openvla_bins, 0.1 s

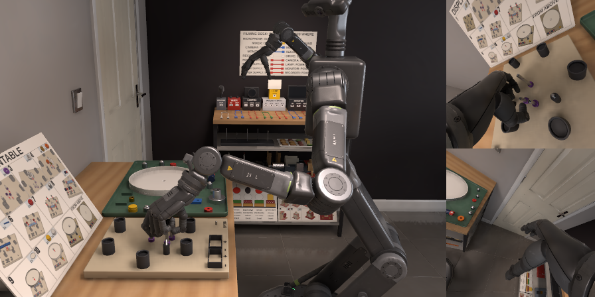R 149 -319 1690, -1 96 28, -97 -8 23, 96, tips 15 -12 123, 21 106 124, 4 106 125, -13 107 122, -28 104 102. L -142 221 946, -1 96 28, 93 -9 35, 15, tips 17 -25 107, 17 -67 108, 7 -43 72, -10 -40 63, -21 -39 56. Base. Camera 524, 1 -96 -28

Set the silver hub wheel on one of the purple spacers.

128 128 128 128 128 128 255 128 128 128 128 128 128 128 128 128 128 128 128 128 128 128 128 128 128 128 128 128 40 128 128 128 128 128 128 128 128 128 128 128 130 128 128 128 128 128 128
